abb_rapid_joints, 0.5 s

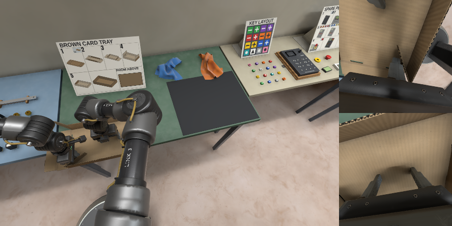R joints 83 15 -110 91 -68 -8 159, 500 -121 795, 0 0 -100, 13 -99 0, 80. L joints 87 1 -115 100 -66 -7 105, 424 28 812, 0 0 -100, -99 -12 0, 0. Torso joints 743. Base. Camera 185 -362 1606, 47 -9 -88, -12 -99 4
T_ROB_R: MoveAbsJ [82.5,14.7,-110.0,90.8,-68.1,-7.6,158.7], vmax, fine, tool0;
T_ROB_R: g_MoveTo 79.9;
T_ROB_L: MoveAbsJ [86.8,1.0,-114.9,100.3,-65.9,-7.2,105.4], vmax, fine, tool0;
T_ROB_L: g_MoveTo 0.0;
Set_torso [742.9];
Set_base [0.0,0.0,0.0];

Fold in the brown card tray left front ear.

T_ROB_R: MoveAbsJ [82.3,14.7,-110.2,90.5,-67.9,-7.6,158.4], vmax, fine, tool0;
T_ROB_L: MoveAbsJ [90.8,8.3,-115.5,104.4,-65.1,-5.0,101.7], vmax, fine, tool0;
Set_torso [739.6];
Set_base [0.1,0.0,0.0];
